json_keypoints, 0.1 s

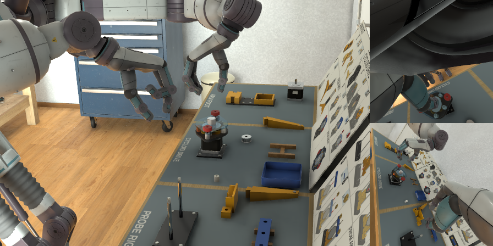R 618 -333 254, 31 -7 -95, 73 65 19, 13, tips 21 32 153, 23 78 154, 9 54 93. L 668 36 188, 7 0 -100, 100 6 7, 43, tips 22 -24 153, 33 -87 154, 9 -87 154. Base. Camera 951 -1467 691, -22 90 -37, 98 22 -4
{"right": {"points": [580.5, -324.2, 367.7, 606.1, -344.1, 251.0, 630.5, -322.3, 257.4], "thumb": [21.4, 32.5, 152.7], "index": [23.4, 78.4, 154.1], "middle": [8.5, 54.1, 92.7]}, "left": {"points": [659.2, 35.2, 308.1, 699.4, 37.3, 190.8, 637.0, 33.9, 186.1], "thumb": [21.6, -24.3, 153.0], "index": [33.3, -87.2, 154.3], "middle": [8.9, -87.4, 153.9]}, "base": [0.0, 0.0, 0.000]}

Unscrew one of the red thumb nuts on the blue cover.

{"right": {"points": [580.2, -324.5, 367.8, 606.7, -343.3, 251.2, 629.6, -322.8, 257.3], "thumb": [21.5, 34.6, 153.1], "index": [23.1, 79.7, 155.4], "middle": [8.6, 54.6, 93.0]}, "left": {"points": [670.4, -14.0, 297.4, 697.3, -21.2, 178.5, 654.7, -6.9, 176.5], "thumb": [22.6, -41.0, 149.9], "index": [32.8, -80.2, 153.2], "middle": [8.9, -81.4, 152.3]}}
